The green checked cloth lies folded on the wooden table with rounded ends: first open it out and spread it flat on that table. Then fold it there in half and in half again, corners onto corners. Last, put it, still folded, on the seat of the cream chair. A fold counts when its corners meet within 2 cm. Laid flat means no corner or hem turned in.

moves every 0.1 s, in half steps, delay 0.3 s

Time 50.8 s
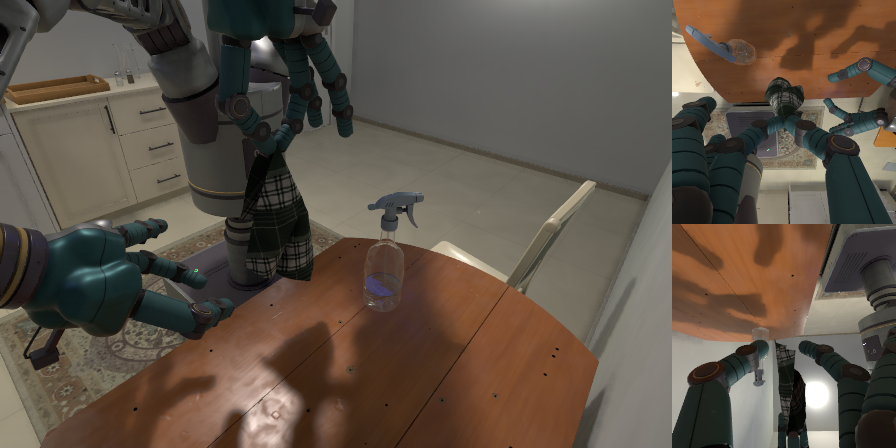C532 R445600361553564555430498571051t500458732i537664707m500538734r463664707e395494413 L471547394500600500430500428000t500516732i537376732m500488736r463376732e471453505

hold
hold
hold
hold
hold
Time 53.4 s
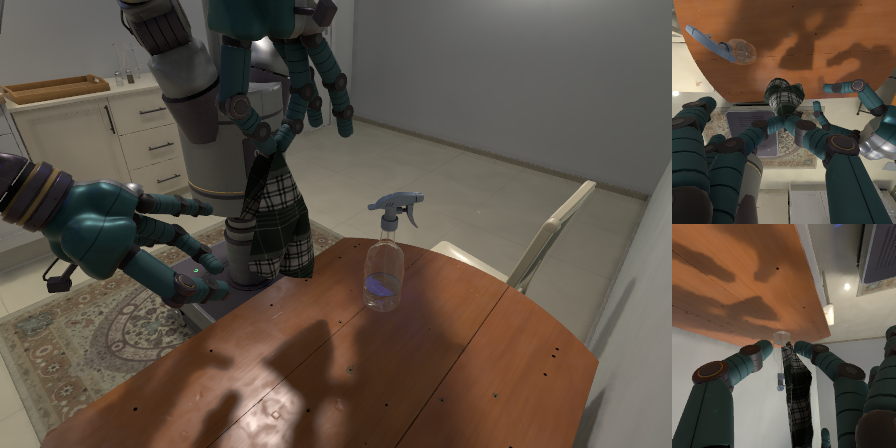C532 R446599373570570517473504596042t500464732i537664707m500534734r463664707e385453430 L471547394500600501430500428000t500516732i537376732m500488736r463376732e471454505

R498498544500536489500
R499496545500536486500
R501496544502536482500
R501498544502536479500
R499500542502534476500
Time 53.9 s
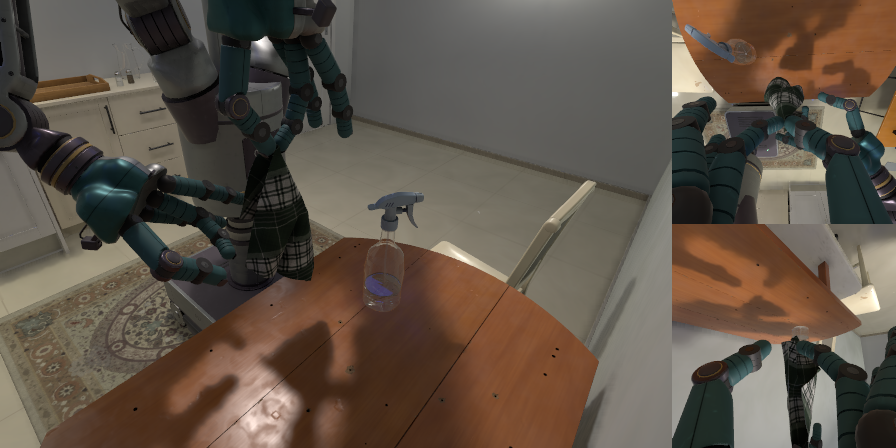C532 R445598382577563489508507599043t500463732i537664707m500534735r463664706e374443439 L471548394500600500430500428000t500516732i537376732m500488736r463376732e471453505

R501500538500528477500
R501500533502522479500
R503500520500512486500
R500500508502504493500 L501500504
hold
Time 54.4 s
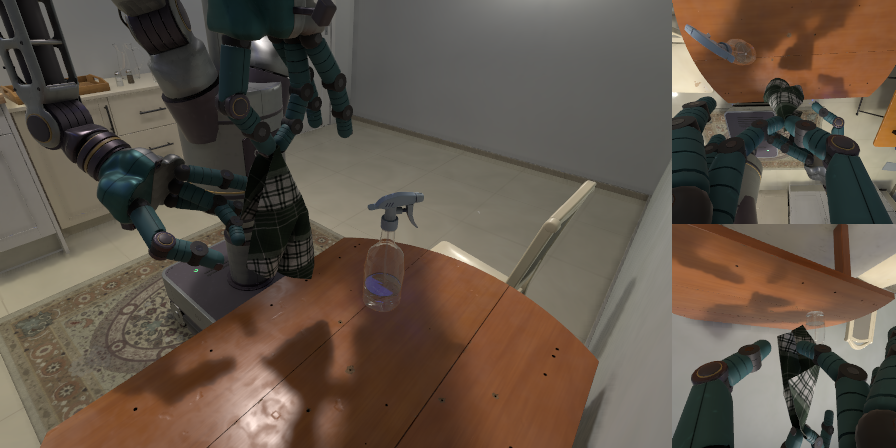C532 R445597390580551468536503593043t500463732i537664707m500534735r463664706e368445437 L471548394500600500430500428000t500516732i537376732m500488736r463376732e471453506

hold
hold
R500500503
hold
hold
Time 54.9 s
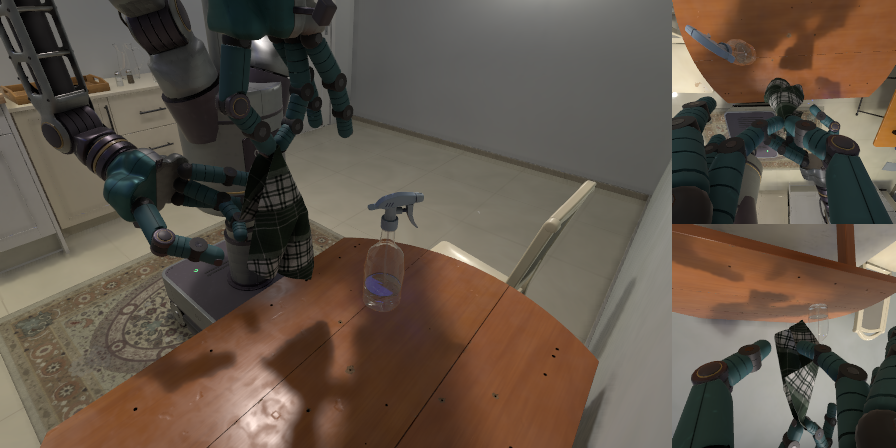C532 R446597392581547466539500592043t500463732i537664706m500534735r463664706e368447436 L471547394500600500430500428000t500516732i537376732m500488736r463376732e472453506

hold
hold
hold
hold
hold
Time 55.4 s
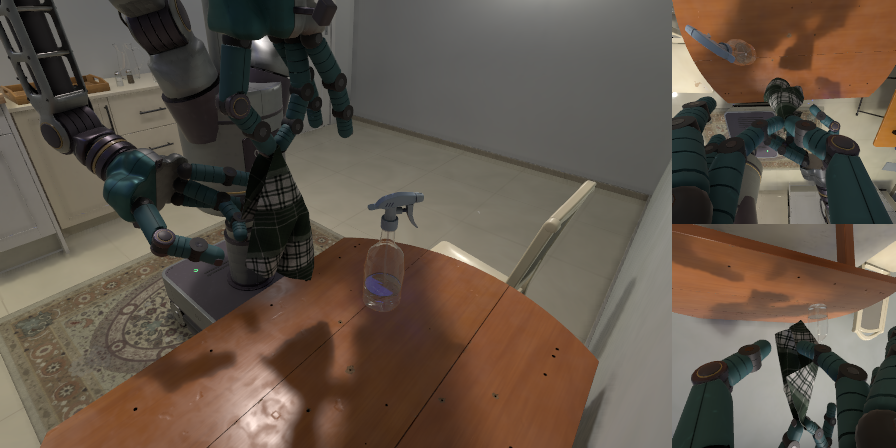C532 R446597392581547466539500592043t500463732i537664706m500534735r463664706e368447436 L471547394500600500430500428000t500516732i537376732m500488736r463376732e472453506

R509500492500502500500
R521500479500506500500
R532500469500506500500
R536500468499506501500
R537500472499506501500
R537502478
R533504485
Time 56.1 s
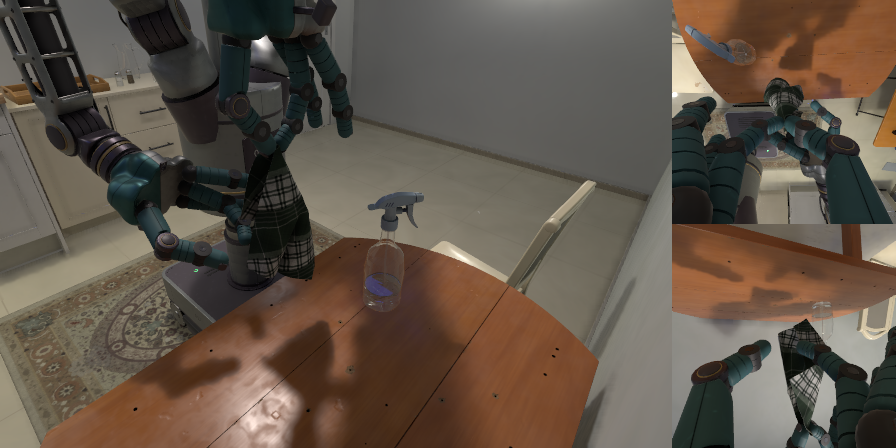C532 R450597387580547463542499591043t500463732i537664706m500534735r463664706e371448435 L471548394500600500430500428000t500516732i537376732m500488736r463376732e472453506

R526506489
R516504496
hold
R500498503
hold
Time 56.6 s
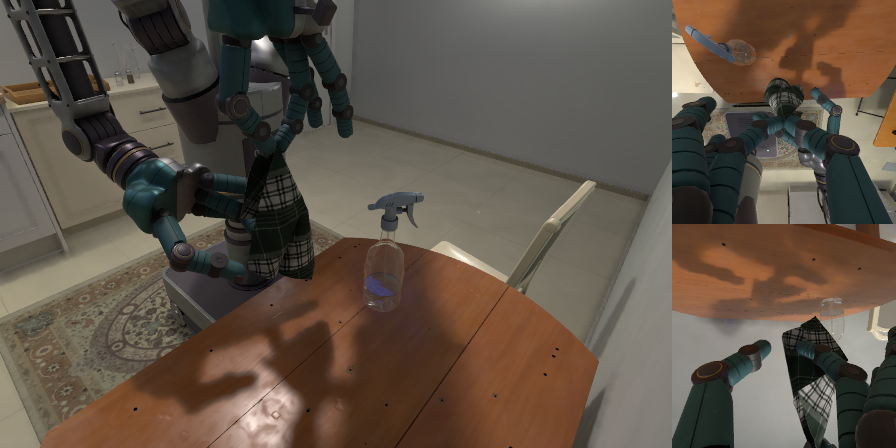C532 R458598381579547462544500590043t500463732i537664706m500534735r463664706e375449433 L471548394500600500430500428000t500516732i537376732m500488736r463376732e471453506

hold
Rt500505500m500495500
hold
R500500503t500505500m500495500
Rt500505500m500495500
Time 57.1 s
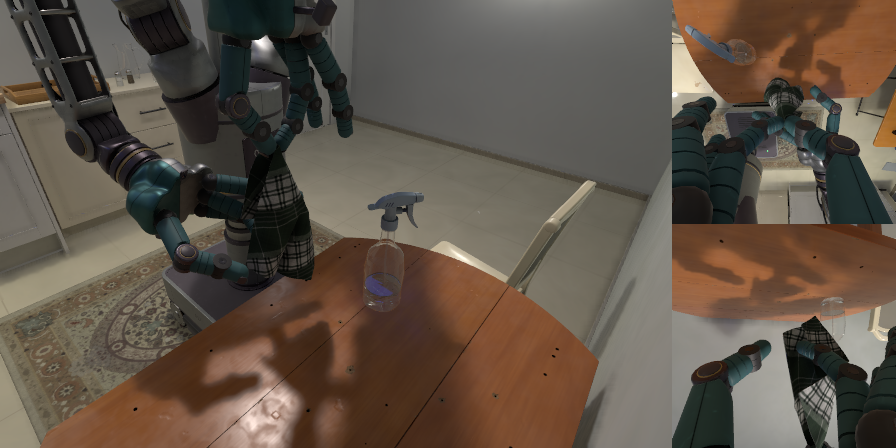C532 R458598381579547461544500590042t500463732i537664706m500534735r463664706e375449434 L471548394500600500430500428000t500516732i537376732m500488736r463376732e472453506

Rt500505500m500495500
Rt500505500m500495500
Rt500505500m500495500
Rt500505500m500495500
Rt500505500m500495500
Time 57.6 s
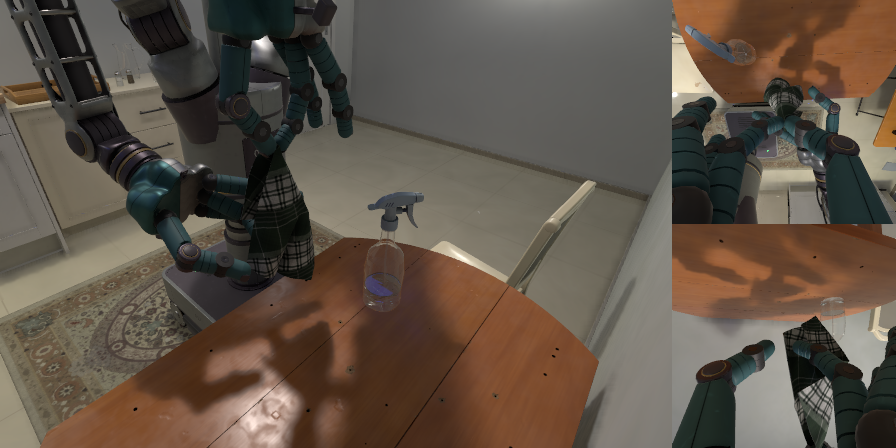C532 R458598381579547461544500590027t500471732i537664706m500526735r463664706e375449434 L471548394500600500430500428000t500516732i537376732m500488736r463376732e471453506

Rt500505500m500495500
Rt500505500m500495500
Rt500505500m500495500
Rt500505500m500495500
Rt500505500m500495500
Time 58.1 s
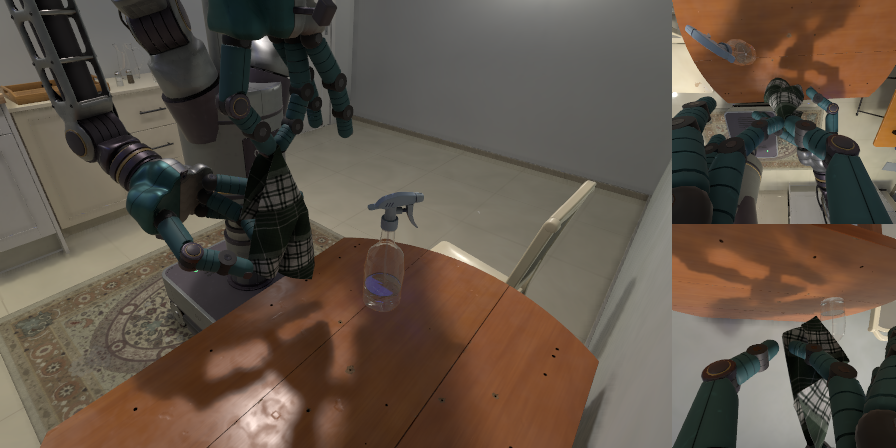C532 R458598381579547461544500590013t500478732i537664706m500519735r463664706e375449434 L471548394500600500430500428000t500516732i537376732m500488736r463376732e471453506

Rt500505500m500495500
Rt500505500m500495500
Rt500505500m500494500
Rt500506499m500493499
Rt500508497i500498502m500489495r500498502
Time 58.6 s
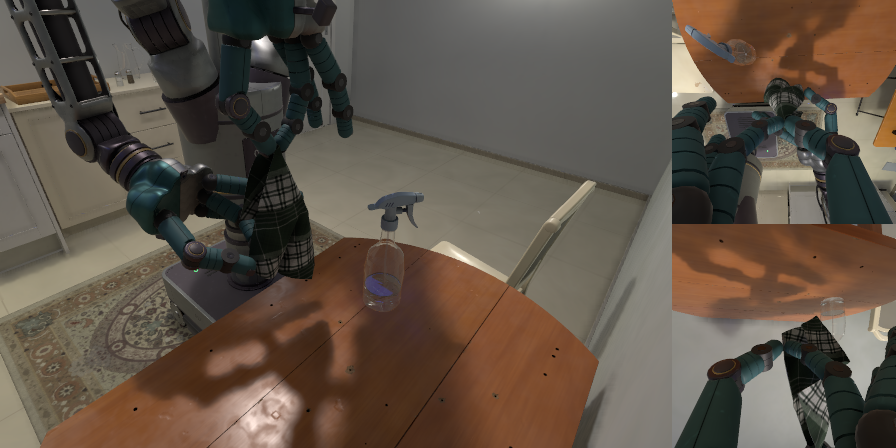C532 R458598381579547461544500590000t500484733i537664706m500512736r463664706e375449434 L471548394500600500430500428000t500516732i537376732m500488736r463376732e471453506

Rt500520491i500491507m500472486r500491507
Rt500529485i500490508m500458476r500490508
Rt500532484i500490508m500454473r500490508
Rt500531484i500490507r500490507
Ri500490507r500490507
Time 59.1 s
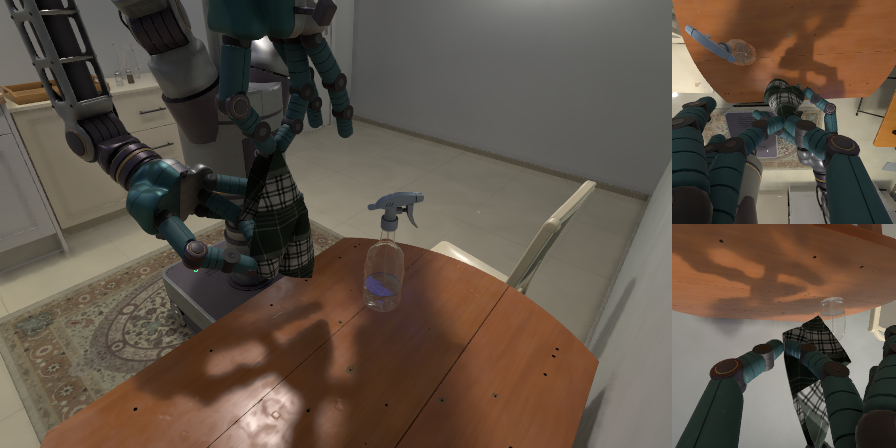C532 R458598381579547461544500590000t500485733i537656713m500512736r463656713e375449434 L471548394500600500430500428000t500516732i537376732m500488736r463376732e471453506

Ri500489507r500489507
Ri500489507r500489507
Ri500489506r500489506
Ri500489506r500489506
Ri500489506r500489506
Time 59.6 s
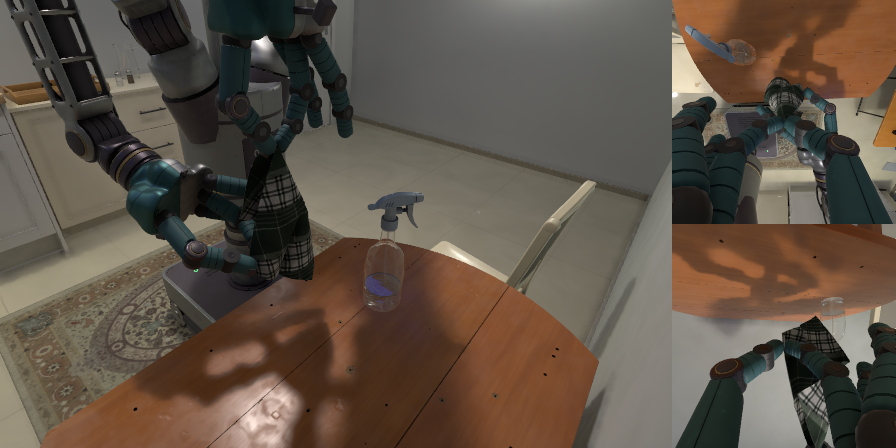C532 R458598381579547461544500590000t500485733i537641723m500512736r463641723e375449434 L471548394500600500430500428000t500516732i537376732m500488736r463376732e471453506

Ri500491505r500491505
Ri500493503r500493503
Rr500496502
hold
hold
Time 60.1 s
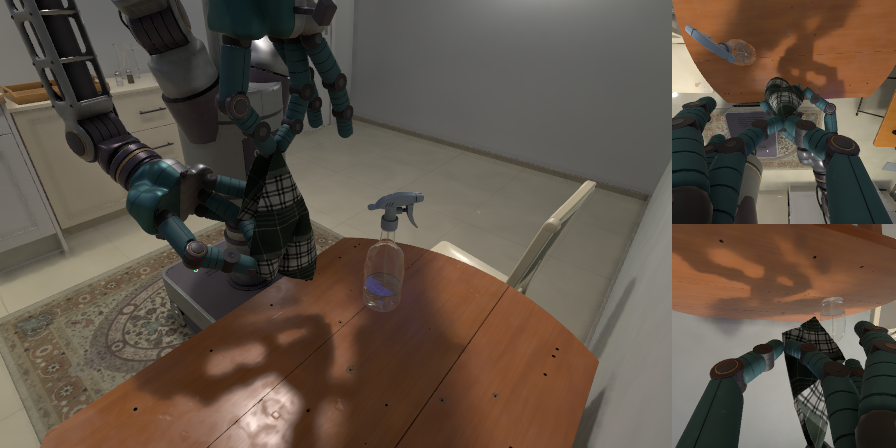C532 R458598381579547461544500590000t500485733i537625732m500512736r463625732e375449434 L471548394500600500430500428000t500516732i537376732m500488736r463376732e471453506

hold
hold
hold
hold
hold
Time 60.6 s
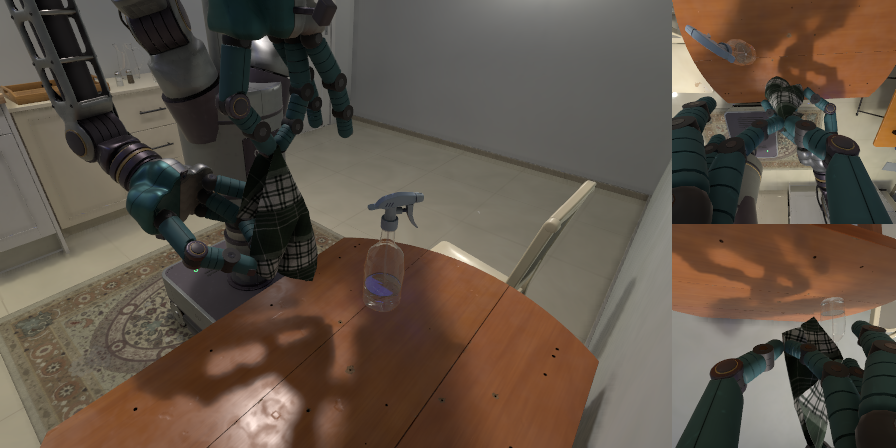C532 R458598381579547461544500590000t500485733i537624732m500512736r463624732e375449434 L471548394500600500430500428000t500516732i537376732m500488736r463376732e471453506

hold
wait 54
R499498493500492508500 L503508500500516500500
R496494482500484520500 L506516497500532500500
R495488469500478528500 L510526496500548500500
R495488466502474531500 L511528494500554500500
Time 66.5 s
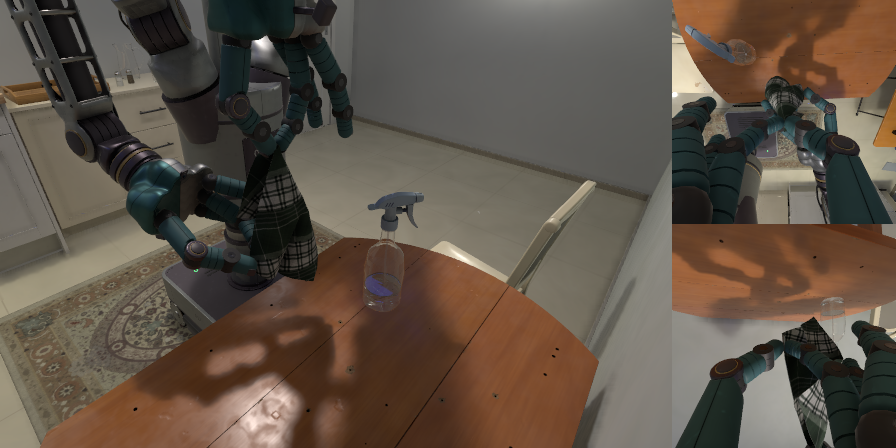C532 R458598380579549464541502591000t500485733i537624732m500512736r463624732e375448434 L472548393500600500425500433000t500516732i537376732m500488736r463376732e472454505

R493488465504472533500 L511528494500556500500
R491488462504472533500 L510528493500554500500
R493488462502470531500 L511526494500554500500
R496490462502470528500 L511528494500556500500
R499492462502468528500 L513530493497558500500
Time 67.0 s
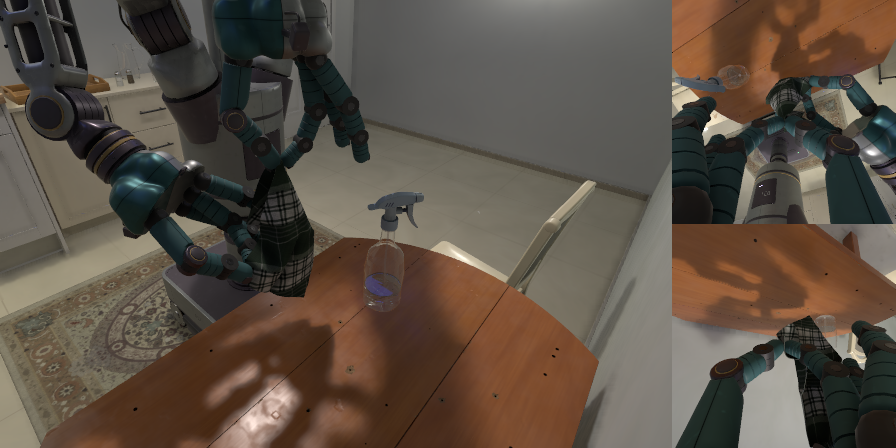C532 R457596373571568481519507598000t500485733i537624732m500512736r463624732e378440441 L474554391500600500405500470000t500516732i537376732m500488736r463376732e475459503

R499492462500468528500 L516534490497558500500
R502490459497468528500 L520536489497560500500
R505492459494468528500 L521540488497560497500
R509492458493466527500 L526542483494562497500
R510492459490466527500 L529546483494562497500
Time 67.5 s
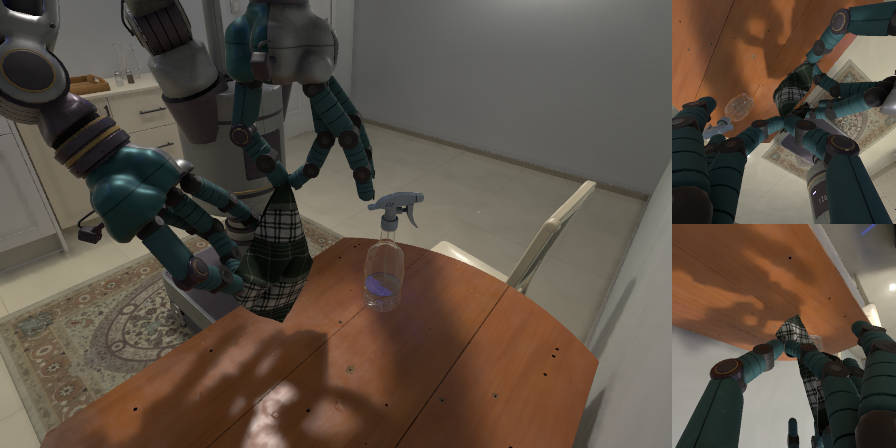C532 R455593363556583500489507599000t500485733i537624732m500512736r463624732e392442440 L478562388500600499402500522000t500516732i537376732m500488736r463376732e479465500

R515492458487466527500 L531550481493564496500e528544486
R518492458485464528500 L537554478492564494500
R520492455484464529500 L537556478492566494500
R519492454483464531500 L539558476492566491500
R519492454483464531500 L540558475490566490500
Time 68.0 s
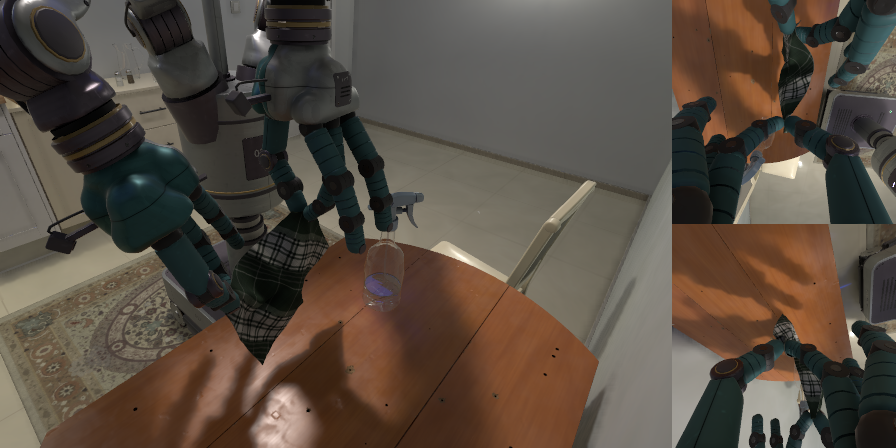C532 R457591351534594507458509590000t500485733i537624732m500512736r463624732e409449437 L485574382501600494430505571000t500516732i537376732m500488736r463376732e485474498

R520492455485462531500 L537558475490564490500
R520494461488466528500 L537552478492558491500
R517498466491472525500 L530544482493548490500
R510500482496482515500 L519526490494530491500
hold
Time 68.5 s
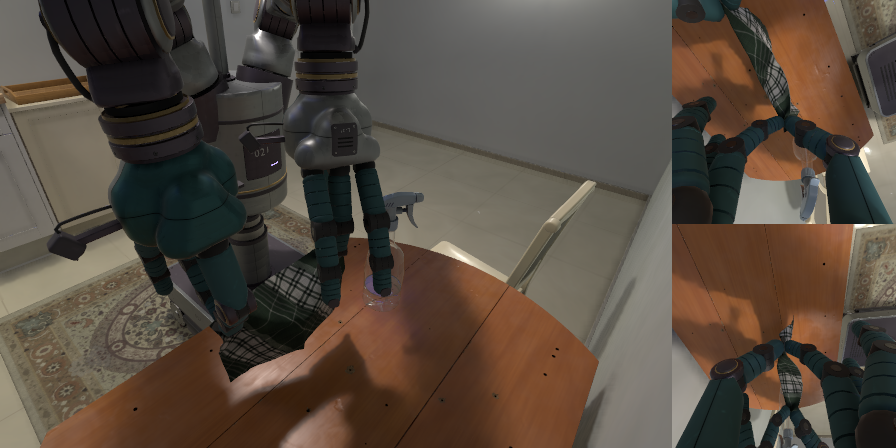C532 R460589338507600502430504571000t500485733i537624732m500512736r463624732e426460436 L495588375502599487480513597000t500516732i537376732m500488736r463376732e492484496

hold
R498502507
L500500503
hold
hold
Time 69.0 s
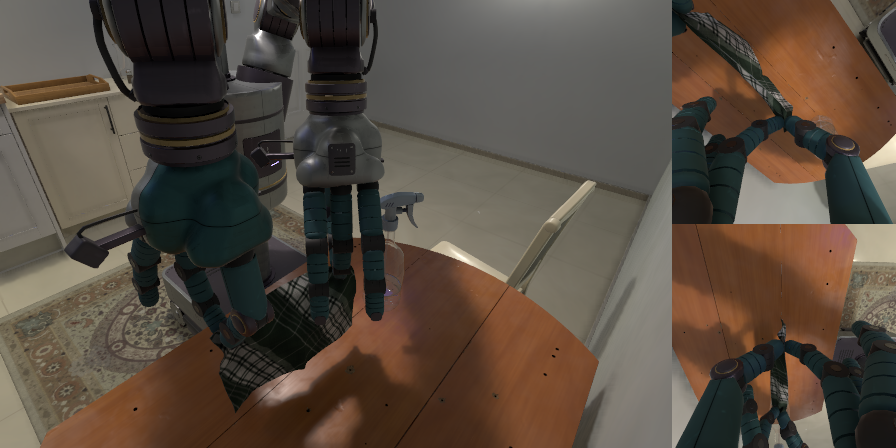C532 R461589335500600500424500566000t500485733i537624732m500512736r463624732e431464436 L497591373504599485494516599000t500516732i537376732m500488736r463376732e493485496

hold
L499498504
L499498504
R497500503
hold
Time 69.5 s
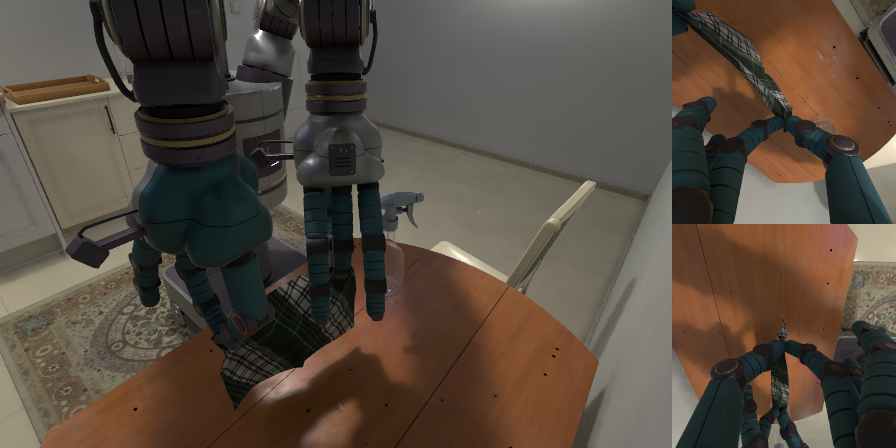C532 R461589335500600500425500566000t500485733i537624732m500512736r463624732e431464436 L497592373504599485494516599000t500516732i537376732m500488736r463376732e493485496

L499500504
hold
hold
hold
hold
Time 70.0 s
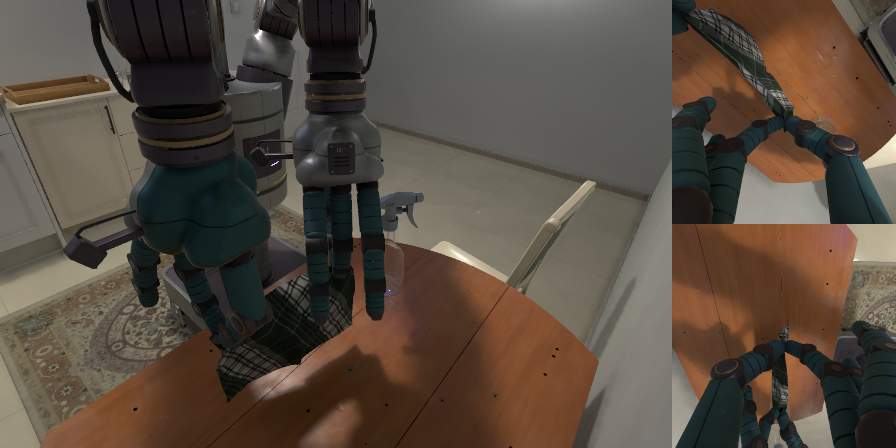C532 R461589335500600500425500566000t500485733i537624732m500512736r463624732e430464436 L497592373504599485493516599000t500516732i537376732m500488736r463376732e493485496

hold
hold
hold
hold
hold
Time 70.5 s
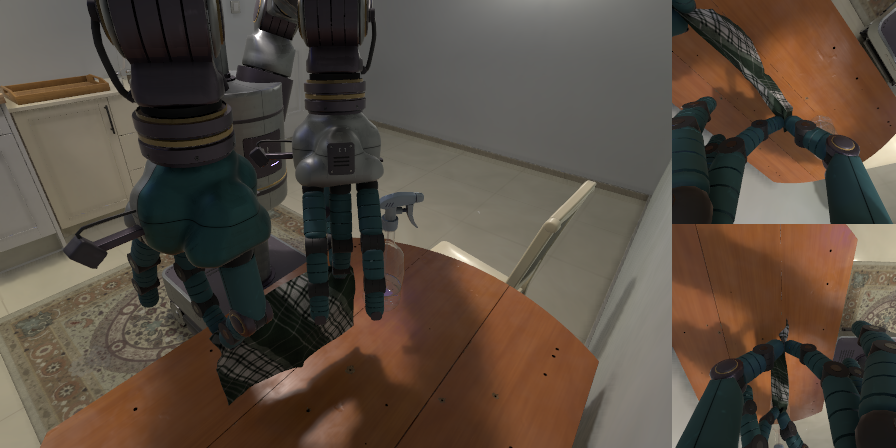C532 R461589335500600500425500566000t500485733i537624732m500512736r463624732e430464436 L497592373504599485493516599000t500516732i537376732m500488736r463376732e493485496

hold
hold
hold
hold
hold
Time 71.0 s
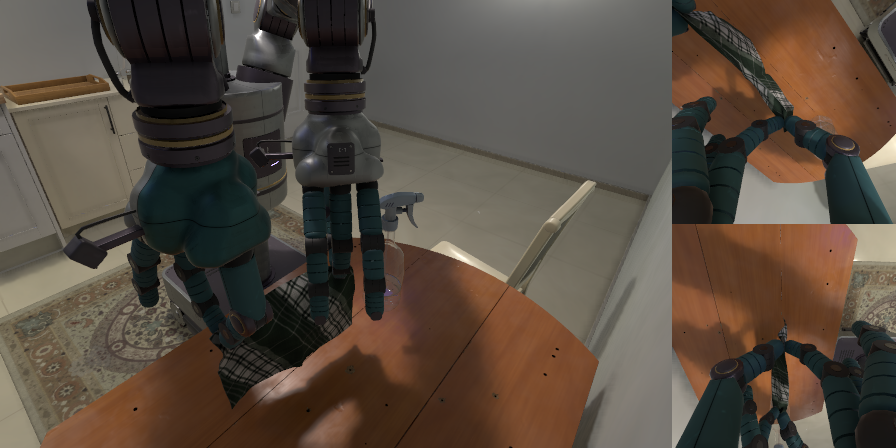C532 R461589335500600500425500566000t500485733i537624732m500512736r463624732e430464436 L497592373504599485493516599000t500516732i537376732m500488736r463376732e493485496

hold
hold
hold
hold
R497516506 L499518504501500501500
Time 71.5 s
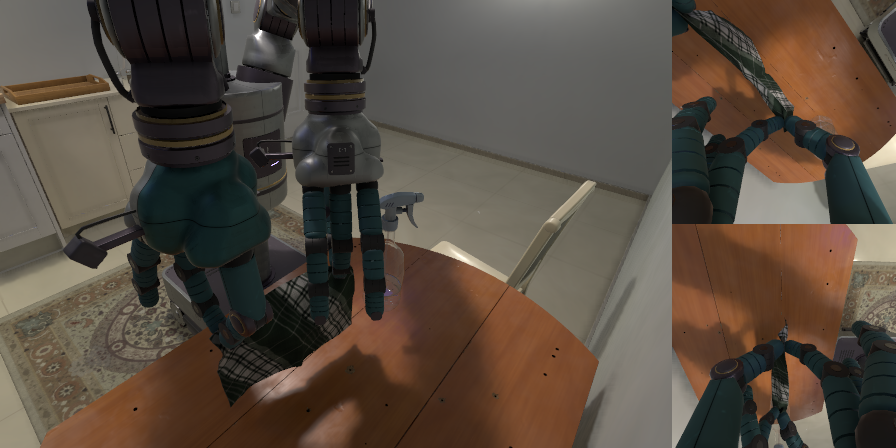C532 R461589335500600500425500566000t500485733i537624732m500512736r463624732e430464436 L497592373504599485493516599000t500516732i537376732m500488736r463376732e493485496

R494536508 L494538508503500503500
R483558520 L483558520507500502500
R470564529 L471560528510500502500
R456562540 L456560538514500503500
R450560546 L451558542514500503500
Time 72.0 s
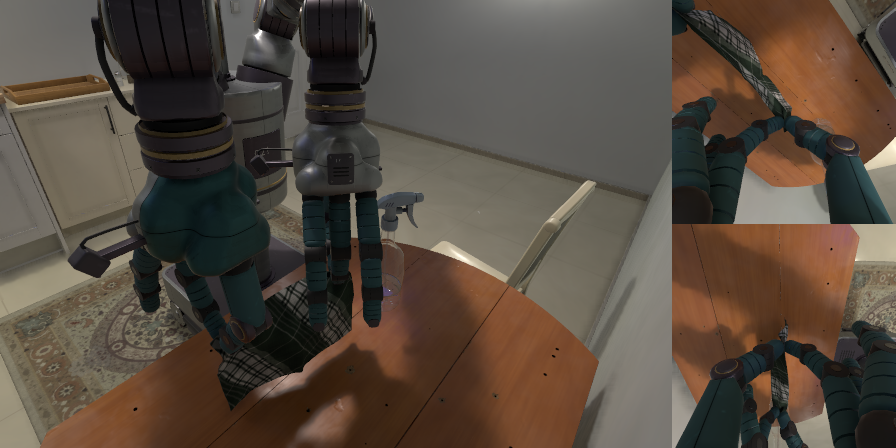C532 R460595336500600501425500566000t500485733i537624732m500512736r463624732e431465435 L496598374503599487493513599000t500516732i537376732m500488736r463376732e492489495

R448556550 L448554547514500503500
R448552550 L450550549510500502500e497514494
R447546552 L450542549507500502500
R448540553 L448536550
R447538554 L448534553
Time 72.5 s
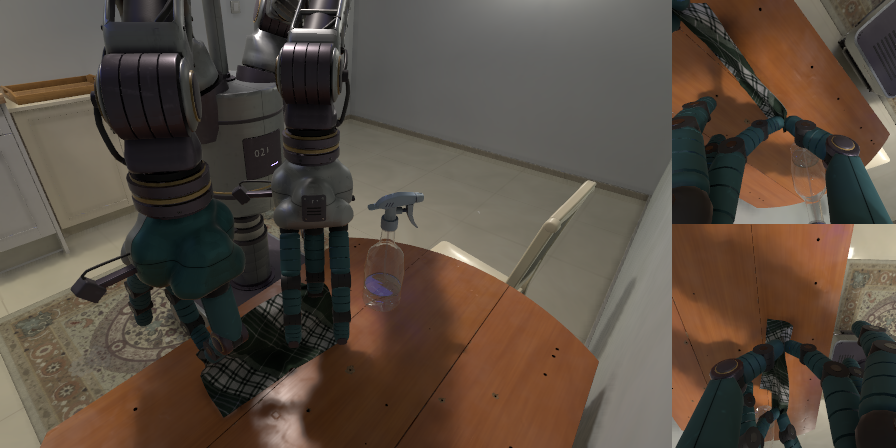C532 R447612348501600500424501566000t500485733i537624732m500512736r463624732e427460437 L483613386501600499493501600000t500516732i537376732m500488735r463376732e489493493

R448536553 L450532552
R460536542 L461532538
R476536527 L471532522
R496536507 L487536504
R507534499 L497534494
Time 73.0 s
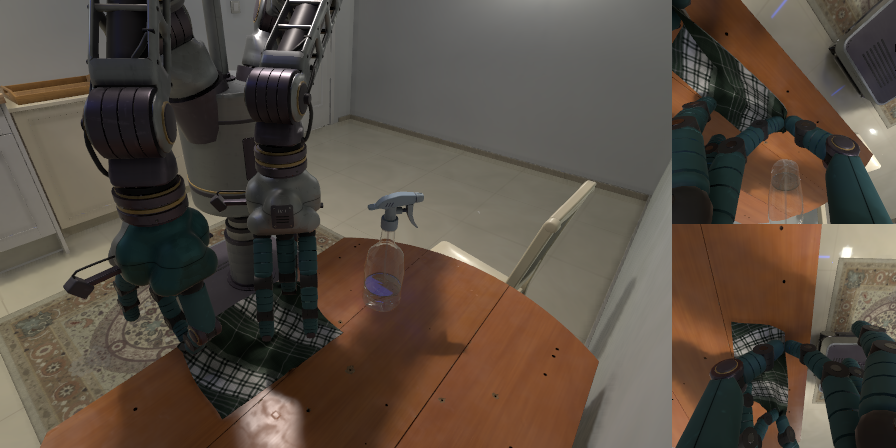C532 R435622359501600499425501566000t500485733i537624732m500512736r463624732e423456437 L472622396501600499493501600000t500516732i537376732m500488735r463376732e490486495

R511530494 L500532492
R506526497 L500526494
R501520499 L499520499
R500514503 L500514500
R500506503
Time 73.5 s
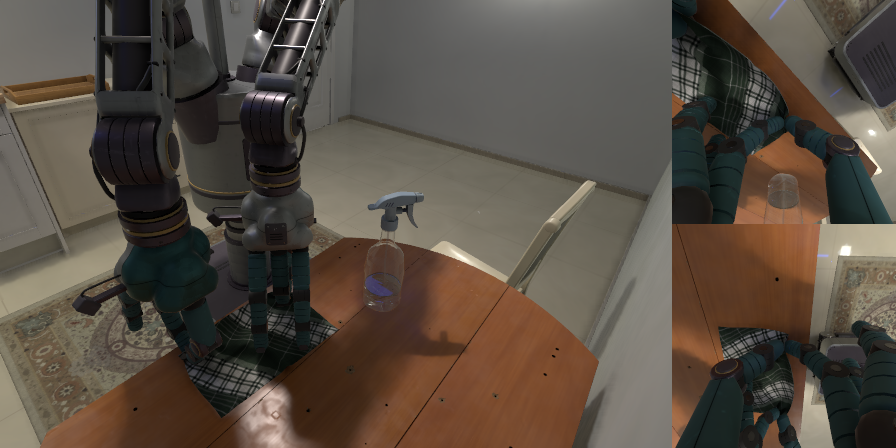C532 R436630359500600501425499566000t500485733i537624732m500512736r463624732e425462434 L471630395500600501493499600000t500516732i537376732m500488735r463376732e489493492

L500502503
hold
hold
hold
L500502503
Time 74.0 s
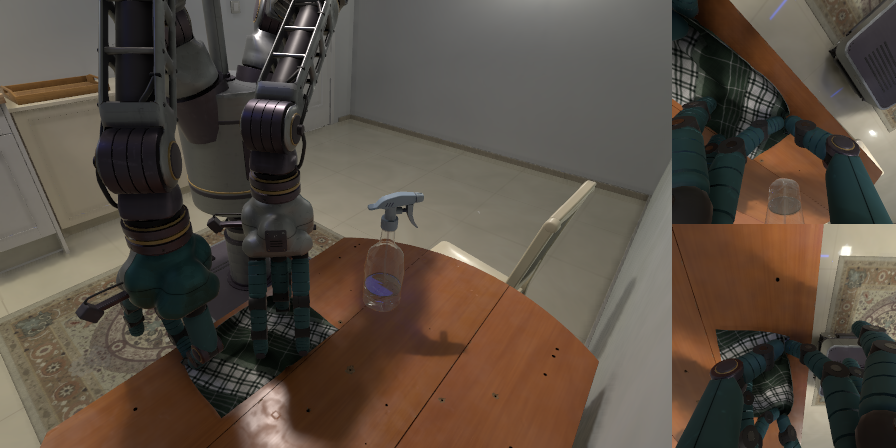C532 R436631359500600500425500566000t500486733i537624732m500512736r463624732e425463434 L471631394500600500493500600000t500516732i537376732m500488735r463376732e488494492

L503502503
hold
hold
hold
L500504503
L500506503
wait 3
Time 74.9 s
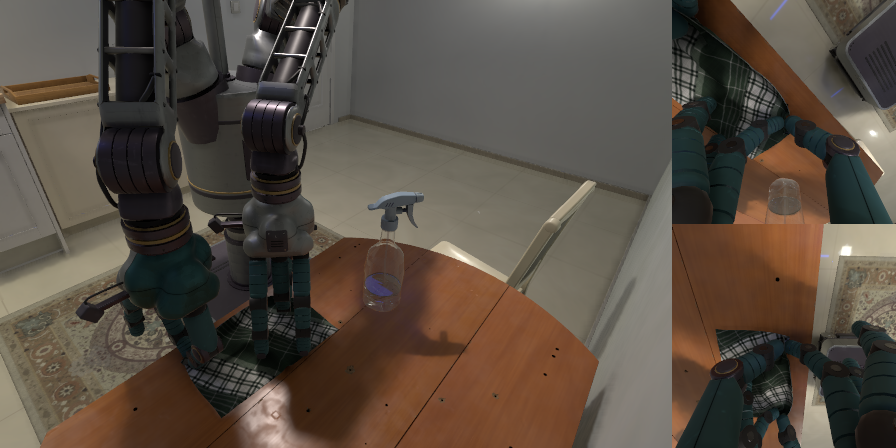C532 R436631359500600500425500566000t500485733i537624732m500512736r463624732e425463434 L471631394500600500493500600000t500516732i537376732m500488735r463376732e489494492

R499502504 L500506506
R497502506t500523487i500506497m500464479r500506497 Lt500491496i500494497m500515493r500494498
R494502508t500502495i500520490m500490492r500522488 L500506508t500506499i500479489m500497497r500477488
R493500507t500482499i500530483m500517498r500529483 L498506510t500519500i500470483m500481499r500469482
R491500508t500477500i500523485m500524500 L500504511t500520500i500474483m500477500r500473482
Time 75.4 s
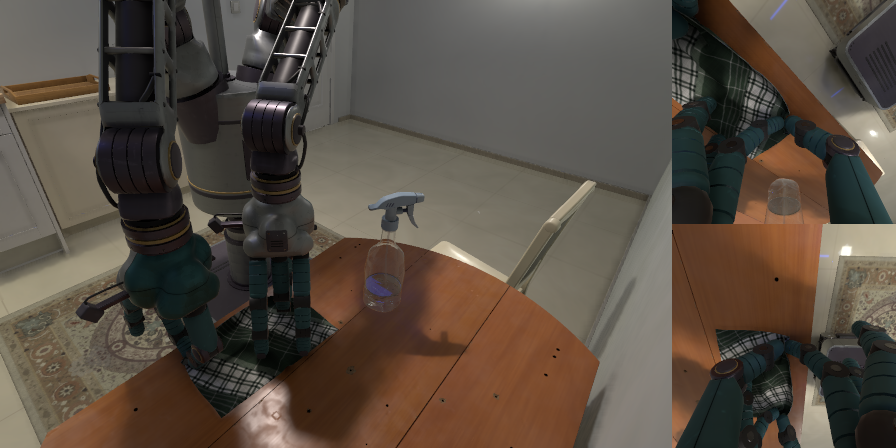C532 R436631359500600500425500566000t500485733i537625731m500512735r463625732e425463434 L471631395500600500493500600000t500516732i537375732m500488735r463375731e489494492

R491498508t500477501i500520485m500526502r500520485 L498502510t500523501i500480485r500481486
R493500510t500489501i500513489m500512502r500513489 L498502510t500518501i500488490m500489501r500489491
R494500508 L500502508t500514501m500493501
R494500508m500499500r500503497 L500504508
R491500508i500501499 L501504510m500496501
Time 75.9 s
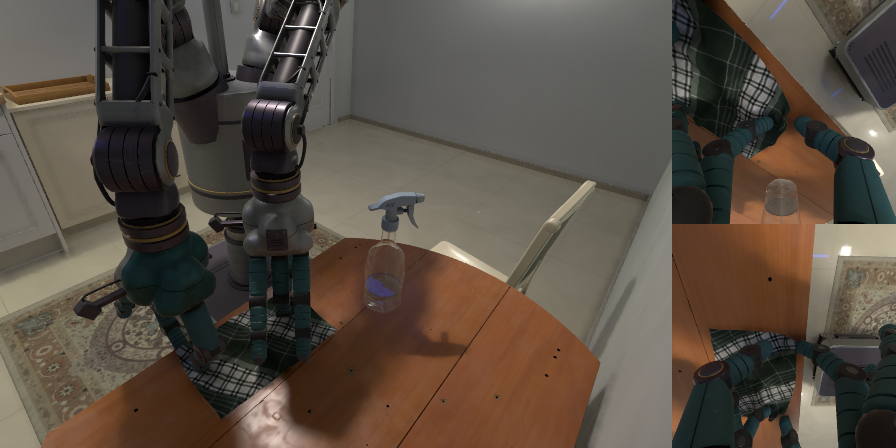C532 R434631361500600500425500566046t500462732i537662708m500536735r463662708e424461434 L471631396500600500493500600046t500540731i537336707m500466734r463336707e489493493

R491500508t500501500 L498504510t500501500i500498498
R491500508 L498504510t500499500
R493500510 L498504510t500497500m500500501
R493500510 L500504511t500496500i500497497m500501500
R494500508 L500504511t500495500m500502500
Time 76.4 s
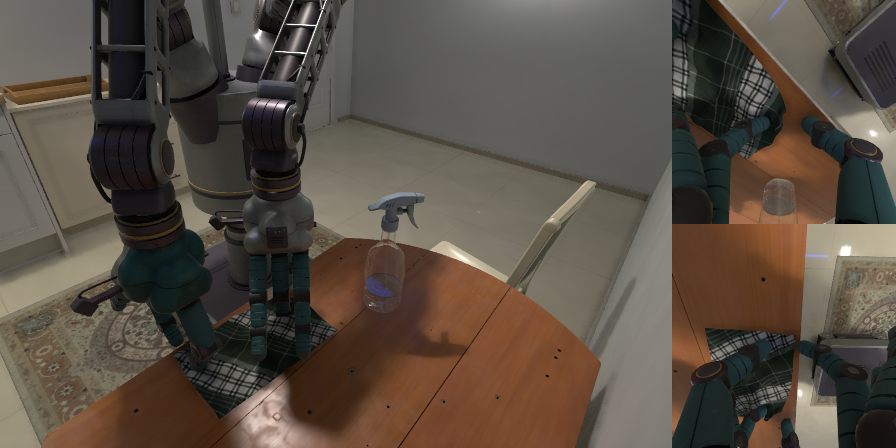C532 R432631362500600500425500566044t500462732i537664706m500535734r463664707e423460434 L471631397500600500493500600055t500545732i537338709m500462735r463338708e490491493

R493500507 L501504510t500495500
R493500507 L501504510t500496500i500496496m500503500
R491498508 L501504510t500497500
R494486508 Lt500497500m500503500
R497472506 L501504507
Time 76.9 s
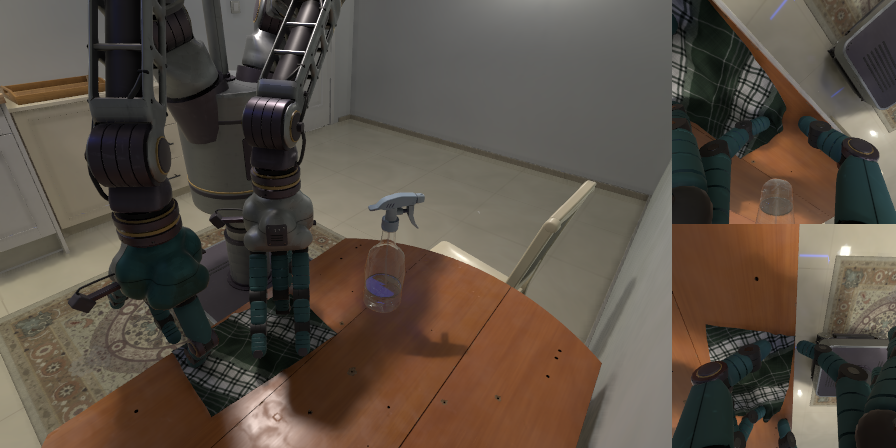C532 R430631363500600500425500566044t500462732i537664706m500535734r463664707e422459435 L471631399500600500493500600046t500538732i537339709m500463735r463338708e490490494

R500460503
R500462503 L500504506t500500501
R500476503
R500492503 Lt500501500
Lt500502500
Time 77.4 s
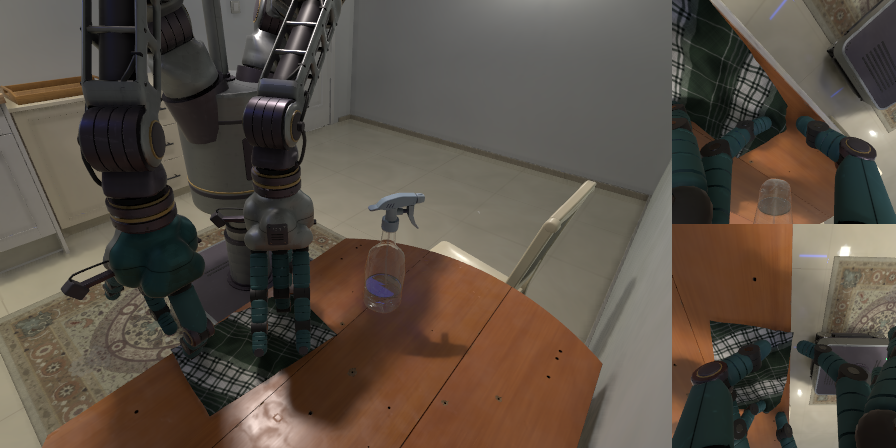C532 R429624364500600500425500566044t500462732i537664706m500535734r463664707e421454438 L471631400500600500493500600042t500536732i537339710m500465735r463338708e491489494

Lt500503500
hold
hold
Lt500502501
R501500501
hold
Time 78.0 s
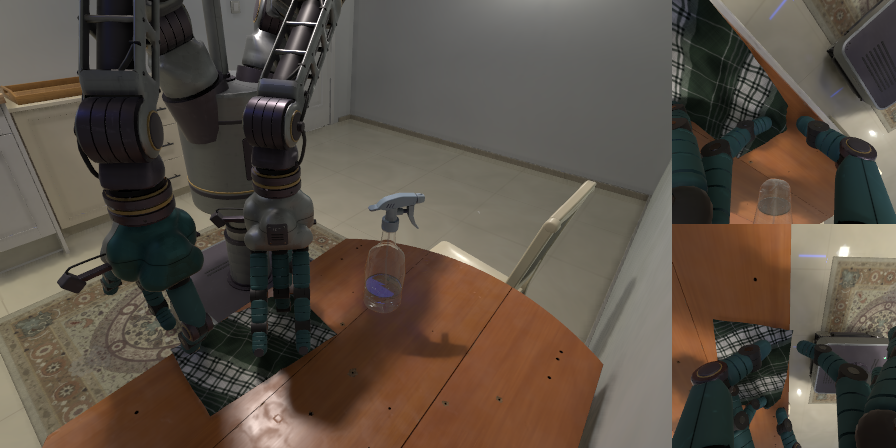C532 R430623364500600500425500566044t500462732i537664706m500535734r463664707e421454438 L471631400500600500493500600043t500537732i537339710m500466734r463338708e491489494

Lm500499500
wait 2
R503498494 L500488503
R504496485 L501470501499504501500e510490507
R509494477 L506462497499522501500t500501500e515494507
R512496475500502500500 L511468497500546500500t500500499e517504506
R517496472499506499500 L516480493501566499500t500499499e518522502
